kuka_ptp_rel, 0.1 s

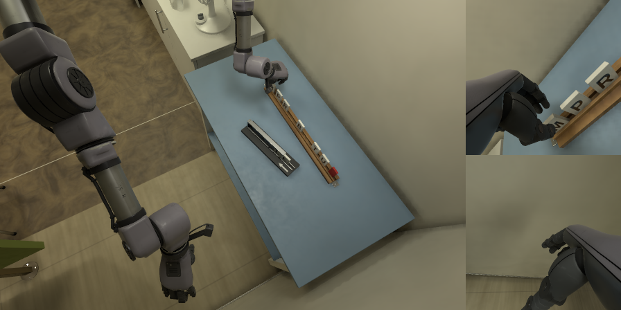R joints 55 -22 4 136 30 -134, 618 76 210, 0 0 -100, 100 0 0, 96, tips 15 -12 123, 26 105 124, 5 106 125, -16 106 122, -40 102 103. L joints -50 2 82 -32 -66 133, -119 386 75, -25 -4 -97, 40 -91 -6, 27, tips 15 -26 125, 22 -68 125, 5 -68 125, -11 -40 66, -27 -38 59. Torso joints 803. Base. Camera 571 204 939, -38 -1 -93, 1 100 -1

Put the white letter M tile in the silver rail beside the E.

R: PTP_REL {A1 0.09, A2 0.00, A3 -0.20, A4 -0.10, A5 -0.07, A6 0.15}
L: PTP_REL {A1 0.76, A2 -0.16, A3 -1.74, A4 -0.39, A5 0.82, A6 0.56}
L: GRIP(27.3)
